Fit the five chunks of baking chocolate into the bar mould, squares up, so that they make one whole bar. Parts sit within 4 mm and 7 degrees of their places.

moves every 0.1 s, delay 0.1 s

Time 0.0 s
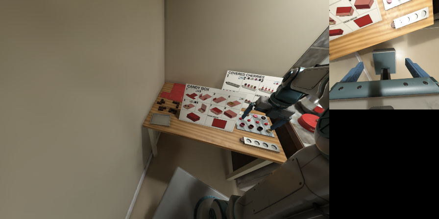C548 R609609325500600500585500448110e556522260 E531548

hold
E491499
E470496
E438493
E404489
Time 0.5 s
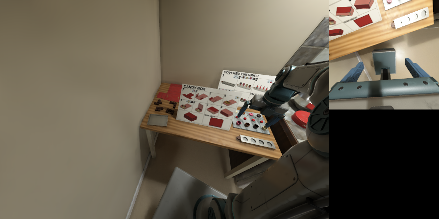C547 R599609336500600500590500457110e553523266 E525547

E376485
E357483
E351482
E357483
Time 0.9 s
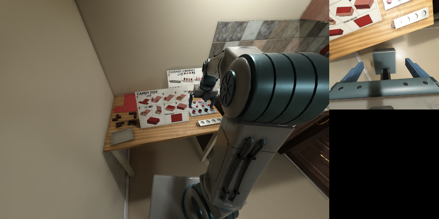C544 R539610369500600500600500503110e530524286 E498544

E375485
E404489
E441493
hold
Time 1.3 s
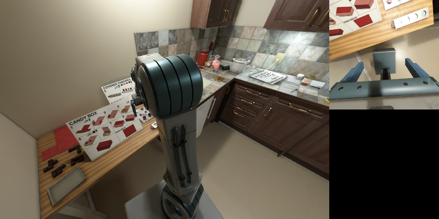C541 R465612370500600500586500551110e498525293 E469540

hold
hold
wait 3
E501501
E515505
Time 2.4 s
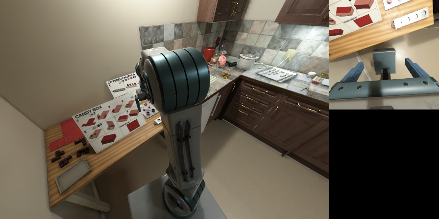C544 R484610374500600500592500539110e507524293 E476544

E620539
E599532
E564521
hold
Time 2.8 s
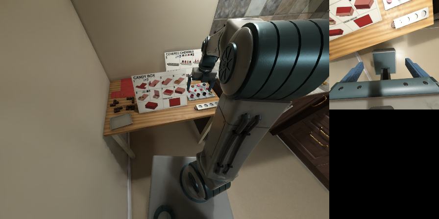C553 R556607365500600500599500490110e537520283 E506553

hold
hold
hold
hold
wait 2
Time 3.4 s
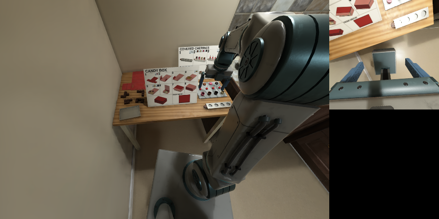C554 R562607362500600500599500486110e540520282 E508554

R501500500
B500500501
B500500502
R501500500 B500500503
B500500504
R502500499500501500500 B500500505
R502500499 B500500506
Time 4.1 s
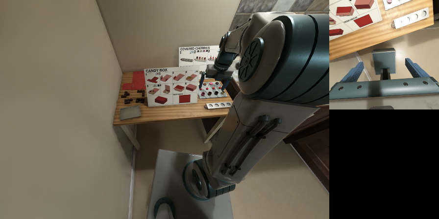C554 R563607362500600500599500486110e540520282 E508554

R503500499 B500500506
R504500499500501500500 B500500507
R505500499 B500500507
R505500499500501500500 B500500508
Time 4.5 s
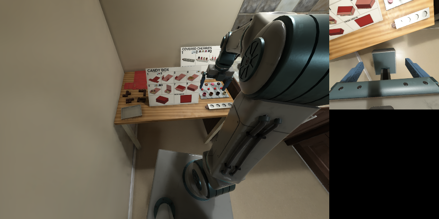C554 R564607362500600500599500484110e540520282 E508554

R506500499500502500500 B500500509
R506500499 B500500510
R507499498500502500500 B500500510
R508499498 B500500511
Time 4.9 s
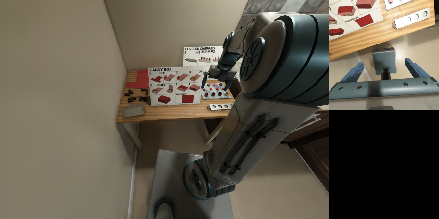C554 R566607361500600500598500482110e540520282 E508554

R509500498500502500500 B500500512
R508501498500502500500 B500500512
R509500497500502500500 B500500513
R510500497500503500500 B500500514
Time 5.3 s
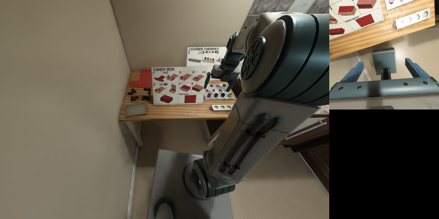C554 R570607360500600500598500479110e541520282 E508554

R510500497500503500500 B500500515
R510500497500503500500 B500500515
R512499496500503500500 B500500515
R512500496500503500500 B500500516
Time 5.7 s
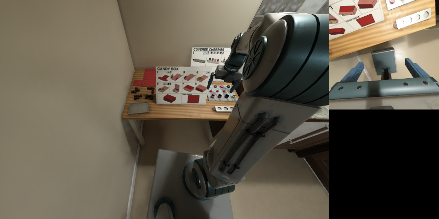C554 R574607359500600500597500475110e542520282 E508554

R512500496500503500500 B500500517
R512500496500503500500 B500500518
R513500495500503500500 B500500518
R514500495500503500500 B500500518
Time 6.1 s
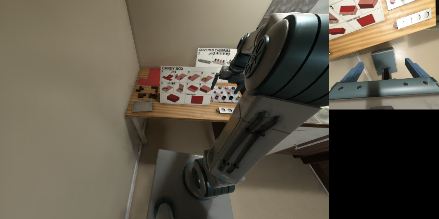C554 R580607357500600500596500471110e543520282 E508554

R514500494500503500500 B500500519
R514500494500504500500 B500500520
R514500494500504500500 B500500521
R515500494500504499500 B500500521
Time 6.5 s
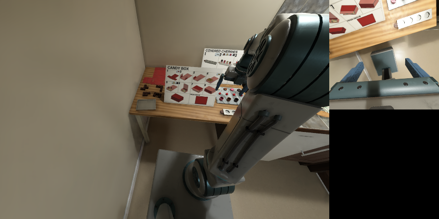C554 R585607355500600500594500467110e544520282 E508554

R516500493500504499500 B500500521
R516500492500504500500 B500500521
R516500492500504500500 B500500522
R516500492500504500500 B500500523
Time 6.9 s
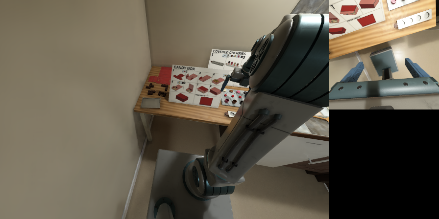C554 R591607352500600500592500461110e545521283 E508554

R516500491500504500500 B500500523
R516500491500505500500 B500500523
R516500491500505500500 B500500524
R516500490500504500500 B500500524
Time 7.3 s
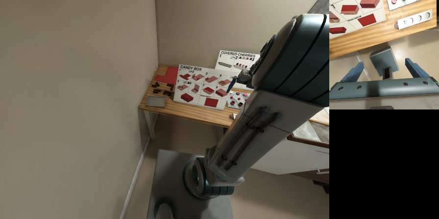C554 R598607349500600500589500455110e546521283 E508554

R517500489500504500500 B500500525
R517500489500505500500 B500500524
R517500489500505500500 B500500525
R516500489500505500500 B500500525
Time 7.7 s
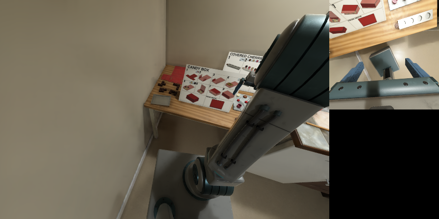C554 R606607344500600500586500449110e548521284 E508554

R517499488500505500500 B500500526
R517499487499505500500 B500500526
R517500487499505500500 B500500526
R516500487500505500500 B500500526
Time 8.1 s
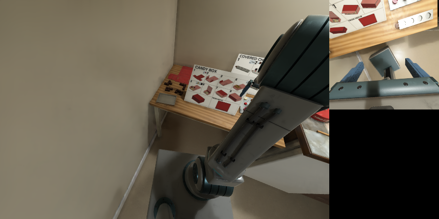C554 R612607339500600500582500443110e549521284 E508554

R516500486500505499500 B500500526
R517500485500505499500 B500500526
R516500485500505500500 B500500526
R516500485500505500500 B500500527
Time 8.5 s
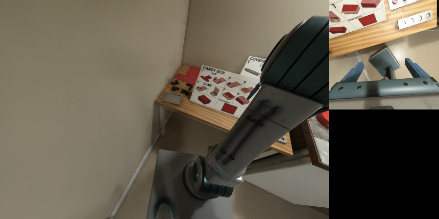C554 R619607334500600500578499437110e551521284 E508554

R515500485500506500500 B500500527
R515500485500506500500 B500500527
R515500484500505500500 B500500526
R515500483500505500500 B500500526
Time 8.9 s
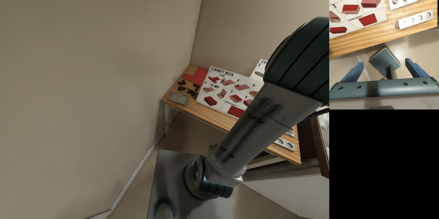C554 R626607327500600500572500431110e553522285 E508554

R515500483500505500500 B500500526
R515500483500505500500 B500500527
R514500484500505500500 B500500527
R513500483500505500500 B500500526
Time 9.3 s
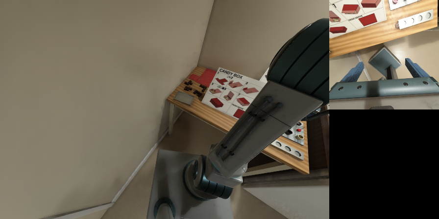C554 R632607320500600500567500426110e556522285 E508554

R513500482500505500500e503502504 B500500526
R513500482500506500500 B500500526
R512500483500506500500 B500500526
R512500482499505500500 B500500525
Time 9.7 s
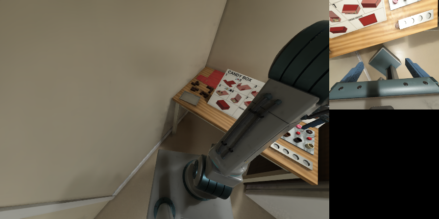C554 R637607313500600500562500421110e557523286 E508554

R511500481499505500500 B500500525
R511500482500505499500 B500500525
R510500482500505499500 B500500525
R510500481500505500500 B500500525
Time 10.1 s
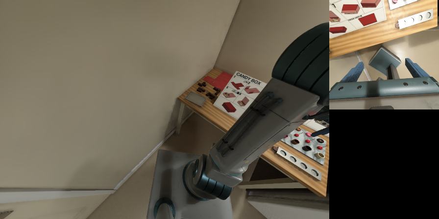C554 R643607304500600500555500416110e560523286 E508554

R510500482500505500500 B500500525
R510499482500505500500 B500500524
R509499482500505500500 B500500523
R508500481500505500500 B500500523
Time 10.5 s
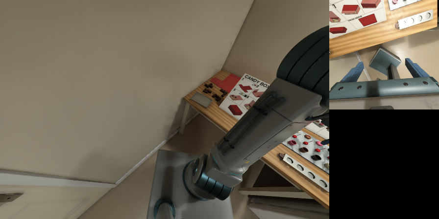C554 R646607298500600500549500413110e562524286 E508554

R508501482500505500500 B500500523
R507500482500504500500 B500500523
R507500482500504500500 B500500522
R507500483500504500500 B500500521
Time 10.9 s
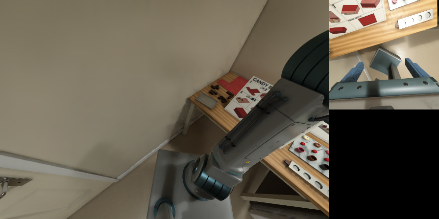C554 R650607290500600500543500410110e565525286 E508554

R507500483500505500500 B500500521
R506500483500505500500 B500500521
R505500483500504500500 B500500520
R505500484499504500500 B500500519
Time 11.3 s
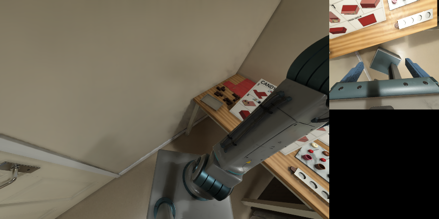C554 R652607283500600500537500407110e568525285 E508554

R505500484499504500500 B500500519
R505500484500504500500 B500500519
R504499484500504500500 B500500518
R503500485500503500500 B500500517
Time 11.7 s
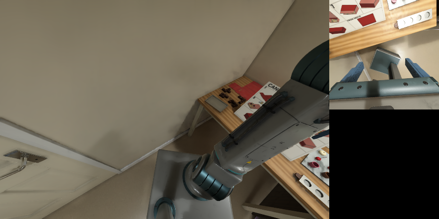C554 R655607276500600500531500405110e570526285 E508554

R503500486500503500500 B500500516
R503500486500504500500 B500500516
R503500486500504500500 B500500515
R503500487500503500500 B500500515
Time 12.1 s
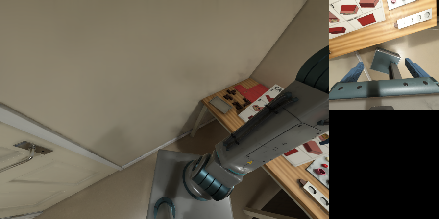C554 R656607269499600500526500403110e572526284 E508554

R503500487500503499500 B500500514
R502500488500503499500 B500500514
R501500489500503500500 B500500513
R502499489 B500500512
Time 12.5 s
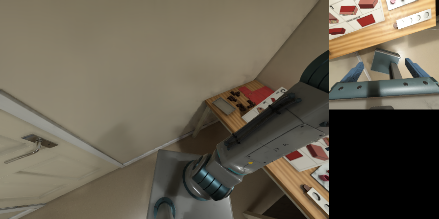C554 R657607265500600500522500402110e574527283 E508554

R502500489500502500500 B500500511
R502500490500503500500 B500500510
R501500491 B500500510
R501500491500502500500 B500500509
